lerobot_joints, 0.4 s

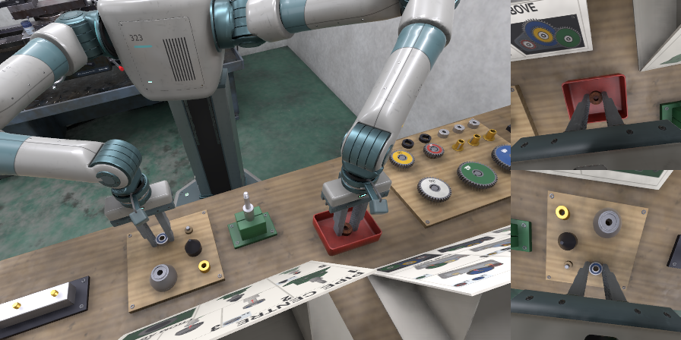R joints 90 15 -97 101 -92 83 -114, 552 15 25, 0 0 -100, 34 -94 0, 31. L joints -54 120 30 108 100 -59 54, 531 460 19, 0 0 -100, 31 -95 0, 30. Torso joints 679. Base. Camera 917 305 644, -68 -8 -73, -2 100 -8
{"right_j1.pos": 89.7, "right_j2.pos": 14.9, "right_j3.pos": -97.2, "right_j4.pos": 101.1, "right_j5.pos": -92.1, "right_j6.pos": 82.8, "right_j7.pos": -113.7, "right_grip.pos": 24, "left_j1.pos": -53.6, "left_j2.pos": 119.8, "left_j3.pos": 30.2, "left_j4.pos": 107.8, "left_j5.pos": 99.5, "left_j6.pos": -59.5, "left_j7.pos": 53.8, "left_grip.pos": 23, "t1.pos": 678.9, "forward.pos": 0.0, "left.pos": 0.0, "turn_left.pos": 0.0}

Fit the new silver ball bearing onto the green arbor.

{"right_j1.pos": 90.4, "right_j2.pos": 14.9, "right_j3.pos": -96.7, "right_j4.pos": 101.1, "right_j5.pos": -91.3, "right_j6.pos": 83.4, "right_j7.pos": -113.8, "right_grip.pos": 0, "left_j1.pos": -53.9, "left_j2.pos": 119.8, "left_j3.pos": 30.1, "left_j4.pos": 107.7, "left_j5.pos": 99.5, "left_j6.pos": -59.2, "left_j7.pos": 53.8, "left_grip.pos": 16, "t1.pos": 678.6, "forward.pos": 0.1, "left.pos": 0.1, "turn_left.pos": 0.0}
